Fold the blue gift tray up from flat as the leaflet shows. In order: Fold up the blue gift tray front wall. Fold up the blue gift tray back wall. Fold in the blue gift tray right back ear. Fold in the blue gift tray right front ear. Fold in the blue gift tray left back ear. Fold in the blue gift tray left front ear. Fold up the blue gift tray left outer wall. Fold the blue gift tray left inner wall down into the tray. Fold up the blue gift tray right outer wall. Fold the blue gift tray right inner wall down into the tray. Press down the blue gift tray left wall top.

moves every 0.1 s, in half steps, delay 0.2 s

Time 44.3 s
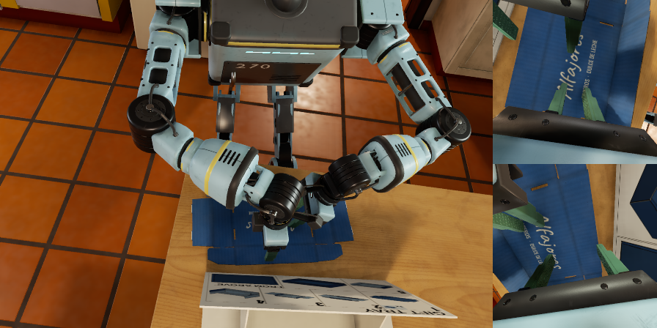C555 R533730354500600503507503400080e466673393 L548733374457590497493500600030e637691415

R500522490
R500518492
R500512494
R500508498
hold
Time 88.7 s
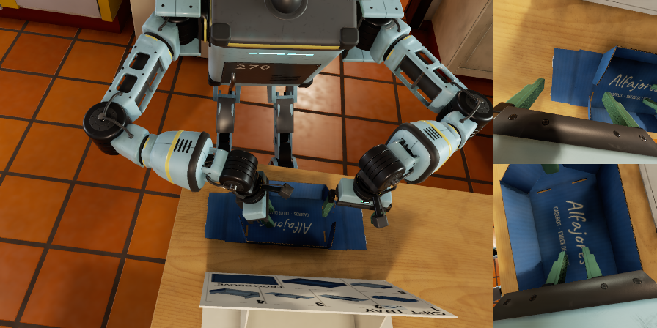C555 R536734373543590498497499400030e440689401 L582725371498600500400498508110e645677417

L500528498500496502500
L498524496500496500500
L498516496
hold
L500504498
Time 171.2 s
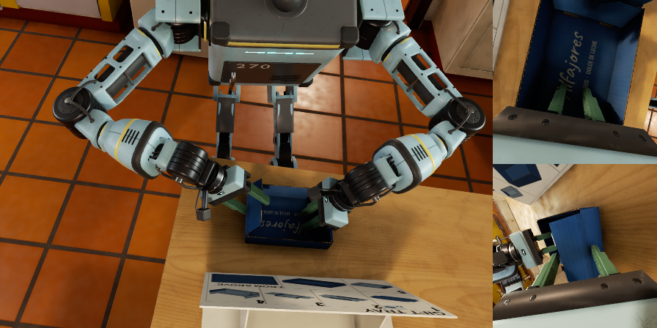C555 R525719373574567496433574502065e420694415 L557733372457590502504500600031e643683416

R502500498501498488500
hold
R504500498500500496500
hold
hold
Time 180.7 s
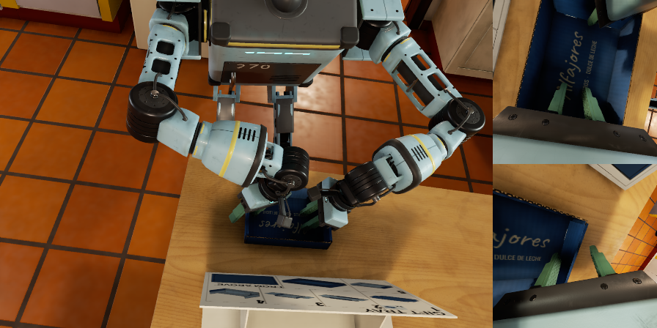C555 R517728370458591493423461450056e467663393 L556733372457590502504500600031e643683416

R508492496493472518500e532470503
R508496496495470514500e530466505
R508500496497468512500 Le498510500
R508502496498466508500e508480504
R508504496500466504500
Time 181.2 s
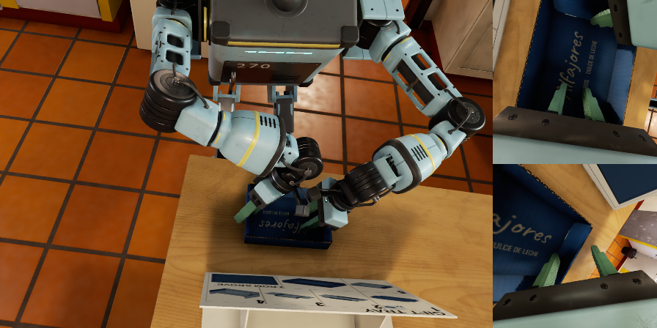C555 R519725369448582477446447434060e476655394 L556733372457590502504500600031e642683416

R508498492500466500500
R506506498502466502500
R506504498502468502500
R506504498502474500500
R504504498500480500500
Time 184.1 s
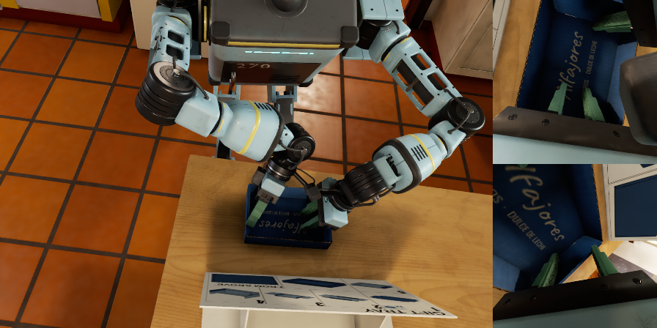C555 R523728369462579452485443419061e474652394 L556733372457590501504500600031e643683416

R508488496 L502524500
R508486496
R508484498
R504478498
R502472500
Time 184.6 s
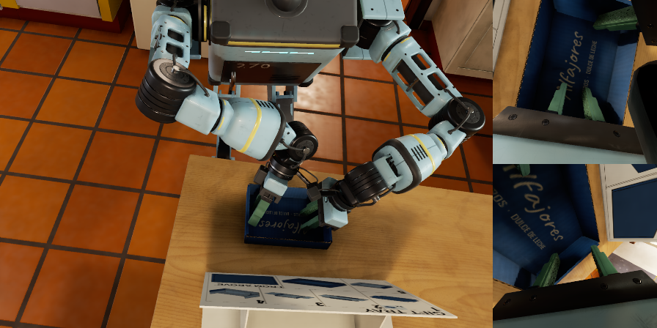C555 R524725368463580453485445418060e474650395 L556733372457590502504500600031e642683416

R500466502
R500464502
R498470502
R498478500
R500490500
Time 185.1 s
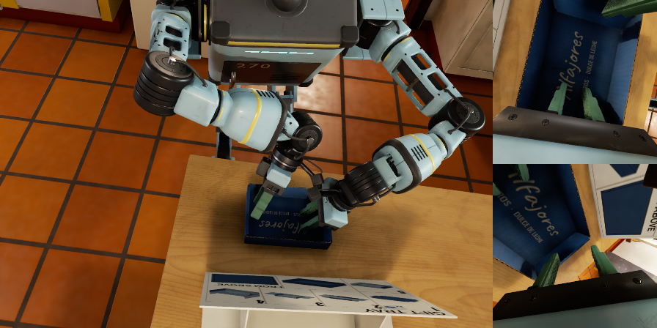C555 R525717369463580454485445418060e473645396 L556733372457590502504500600031e642683416

hold
hold
hold
R498502498502500498504 L502514500
R496500498502500496508 L502504500
R494500500504498494500 L502492500
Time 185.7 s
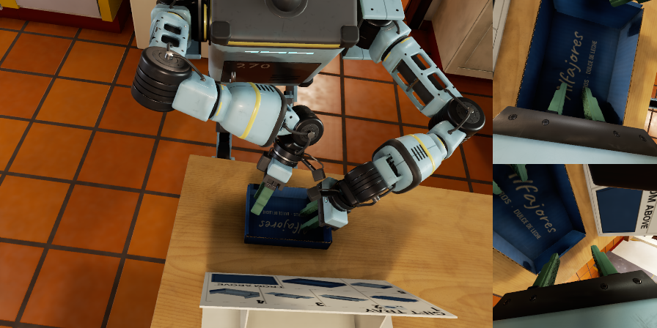C555 R525714370463580454485445418060e472644396 L556733372457590502504500600031e642683416

R492498502504496492504 L502480500500500498503
R490498504507494488500e464494504 L502476502498498496500
R486498505509494486503 L502482500494496494506
R484498505509492484500 L504488498492496490500
R482498505511492482504 L506490494489494485504
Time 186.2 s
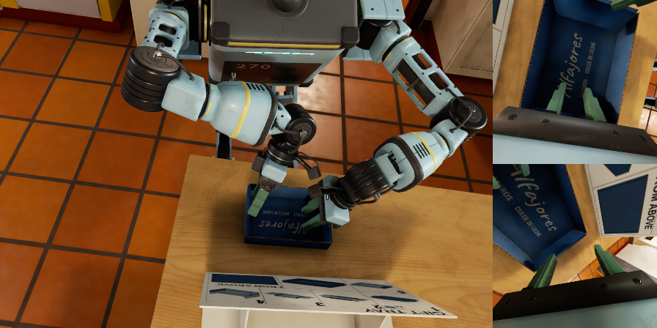C555 R523713370469584456484450415072e466643397 L557730372459591501503500600034e643681416

R480498505513492481500 L506490492485490481500
R480498505513490479504 L508492494483488477503
R480498505513490477500 L510492494481488475500
R478496505513490477504 L512494493481488473504
R478496507513488477500 L512494493479486471500
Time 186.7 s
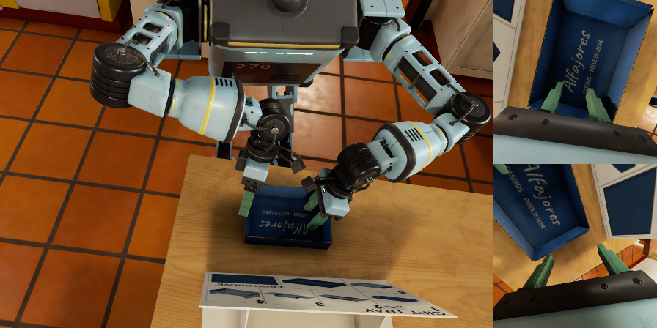C555 R518713371487592464483462409083e450645399 L558727371473596488496511599045e641676414

R478496507513488477504 L512496495479486469504
R476498507515490477500 L512496493479486471500e467472482
R478498505513490477504 L512496493479486473504
R478496505513490477500 L512496493481488473500
R480496505513490479504 L512496497483488475503
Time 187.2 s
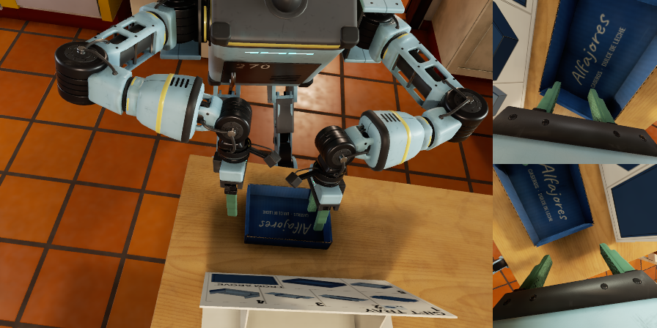C555 R512712373511597476486478404091e431651405 L562726370501595469490531594053e634669410

R482498503513492479500 L510496496485490479500
R484500503511492480503 L510498498487492483500
R484500503511492482500e471514523 L508500498491494486500
R486498505509492486504 L510500498493494488500
R488498505507494488500 L508500496492496490500
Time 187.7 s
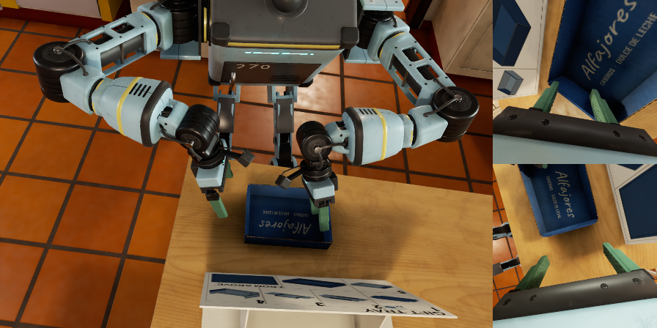C555 R507711374531594489492491401102e419658412 L565725368524587456489547587060e627666406

R490498504506496490504 L508502498492496492500
R494500502504498492500 L506504498494496494500
R496500502502498494500 L504502500498498496500
L502502500
hold
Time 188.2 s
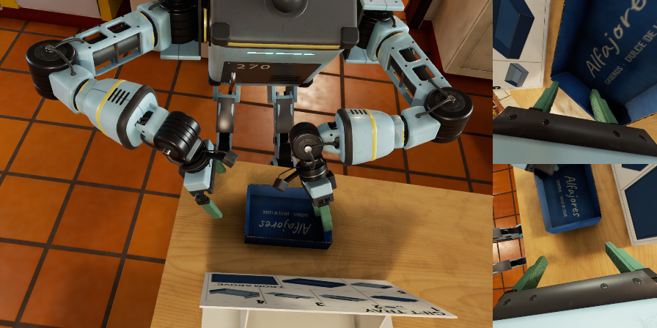C555 R504710375541591497496499400110e414661415 L567725368534581452490554584060e623665405

hold
hold
hold
R500498502 L500498502
hold
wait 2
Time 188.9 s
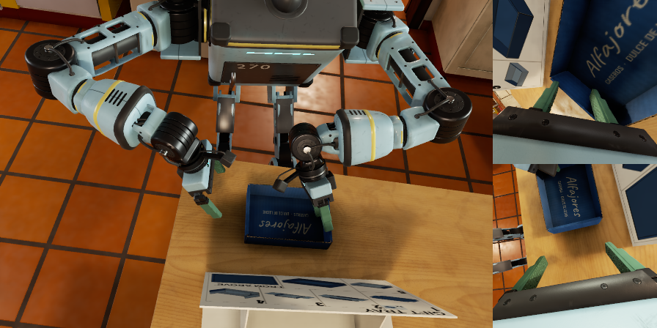C555 R503710375543590498497499400110e413661416 L567725368534581452490554584060e623665405

hold
L502502500
L502504500
L502506500498500500500
L502506500
L502506500
L502506500500498502500
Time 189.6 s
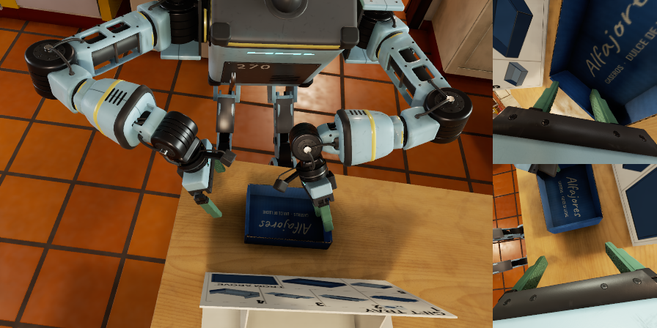C555 R503710375543590498497499400110e413661416 L567726368534580452490554583060e623666405

L504506500
L504506500
L502510502
L502512502
L504514502
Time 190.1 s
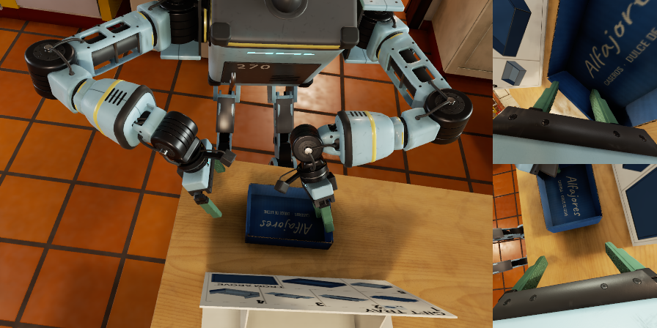C555 R503710375543590498497499400110e413661416 L568727368534580451489555583060e624667405

R502500500 L504516502
L502518502
L502520502
L502522502
L504522502
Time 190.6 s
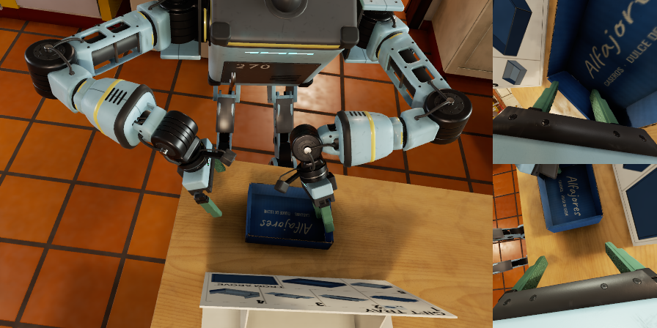C555 R503710376543590498497499400110e413661416 L568728368534579450489557582061e624667405

L504522502
hold
hold
L502524502
L504526502508500500500
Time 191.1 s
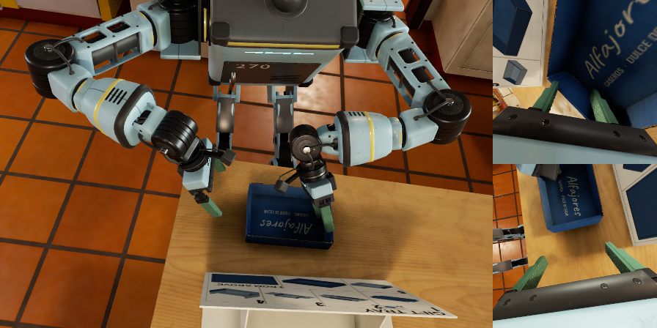C555 R503710376543590498497499400110e413661416 L568728368535578449489558581061e624667405

hold
L504528502510500498500e500504500
L504530502
L504532502510500498500
hold
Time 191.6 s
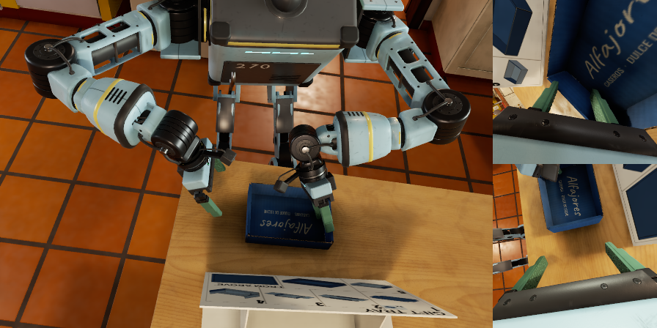C555 R503710376543590498497499400110e413661416 L568728368536578448490558581061e623667405

L506534500
L506534500512502501500
L500502496500500500500
hold
hold
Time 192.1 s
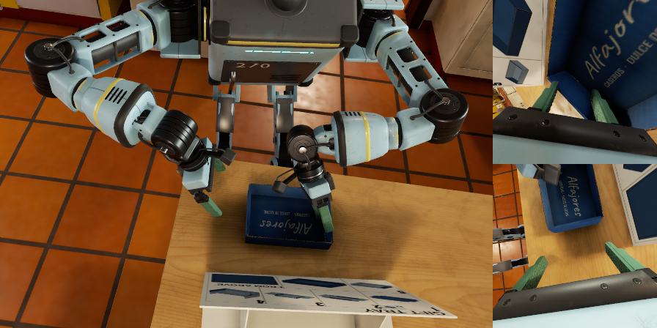C555 R503710376543590497497499400110e413661416 L568728368537576447491560580061e622667405

hold
hold
hold
L500500502
R500502500 L496496500
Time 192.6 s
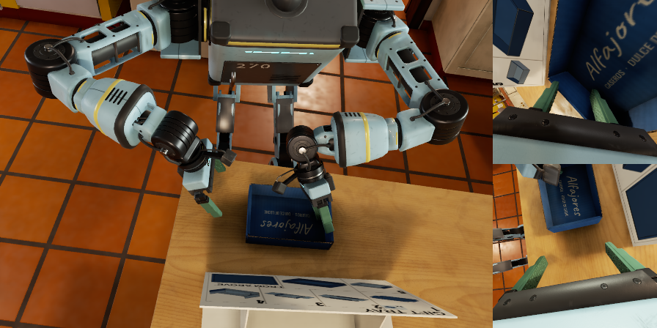C555 R503710376543590498497499400110e413660416 L568728367538576447491560579060e622667405

L494490500
L494482502502500500506
L496474502502500502500
L496466500502502504506
L498456500504504506500
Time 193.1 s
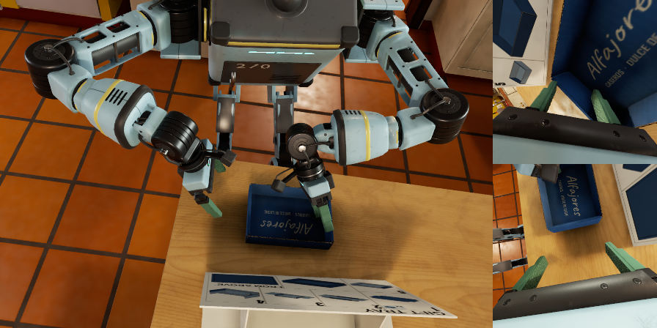C555 R503710376543590498497499400110e413661416 L567725368537577448491559580066e621666405

L500454502508504508506
L500460504510504510500
L498470504510506510504
L502480504510506510500
L506490504509506512503
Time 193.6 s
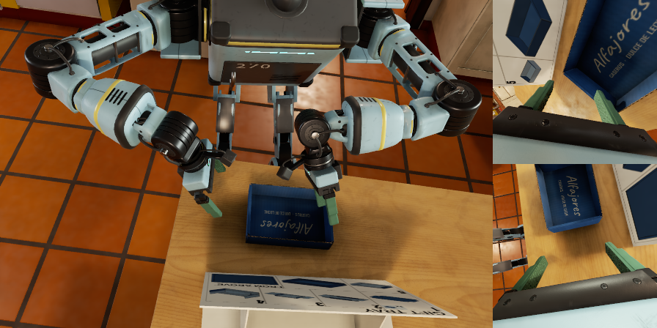C555 R503710376543590498497499400110e413661416 L567714368529582451490554584082e626661406

L512494505511506517500
L516496505513508519503e549500522
L520496505515510519500
L522494505517512521503
L526496505519512523500
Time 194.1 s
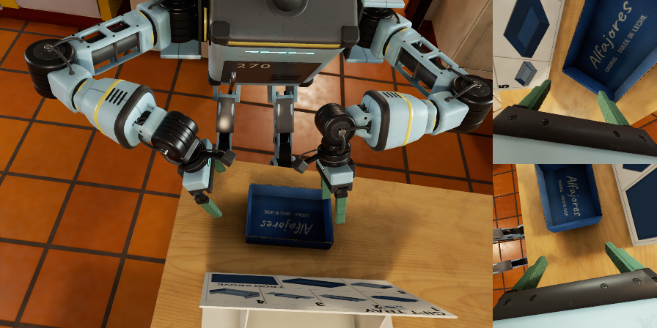C555 R503710375543590498497499400110e413660416 L569711369514590459489543590088e635660411

L530496503519512523503
L532496505519512525500
L532498509519510525504
L532498507519510523500
L532498505519512523503
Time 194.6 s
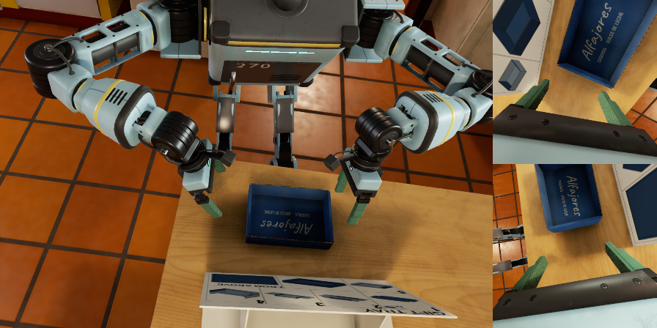C555 R503710376543590498497499400110e413660416 L577710371490596474491525596098e649663420

L532498505519512523500
L532498505517510521503
L530500505515508519500
L526502505513508517503
L520500503511508515500
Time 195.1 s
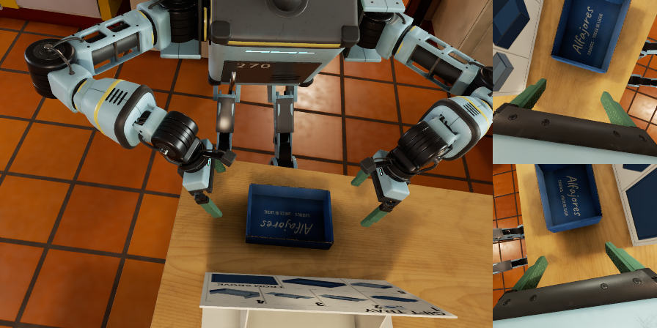C555 R503710376543590498497499400110e413660416 L585709373468594492498508600104e658668428

L516498503510506510503
L512498503508504508500
L508500502
L504502502502502502500
L502500500
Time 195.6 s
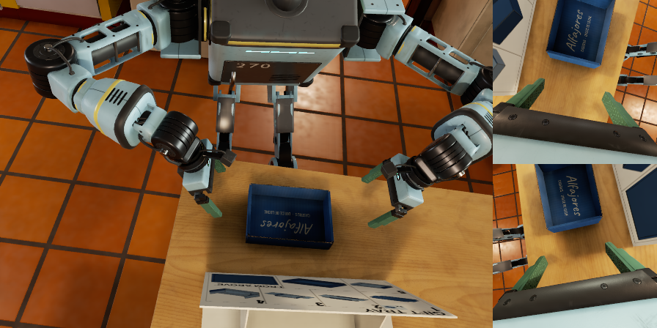C555 R503710375543590498497499400110e413660416 L590709374457590502503499600110e661671432

hold
hold
hold
hold
hold
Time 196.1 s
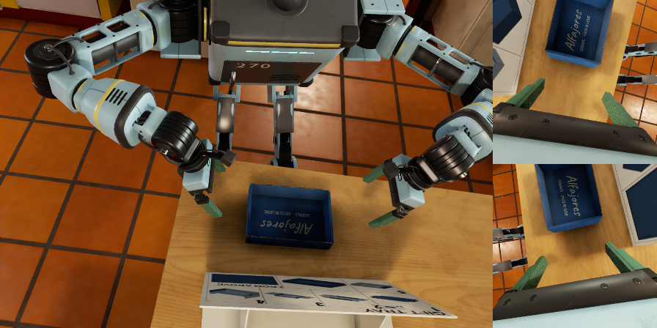C555 R503710376543590498497499400110e413660416 L590709374457590503504499600110e661671432

hold
hold
hold
hold
hold
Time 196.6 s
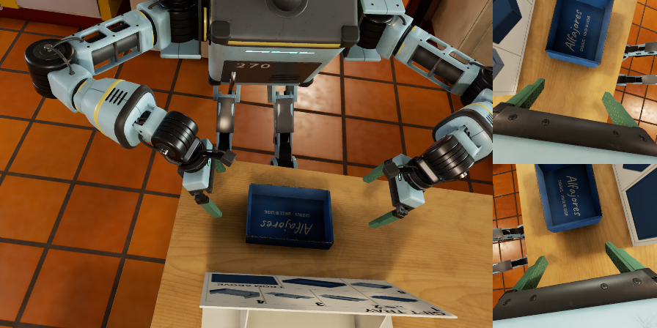C555 R503710376543590498497499400110e413660416 L590709374457590503504499600110e661671432

done
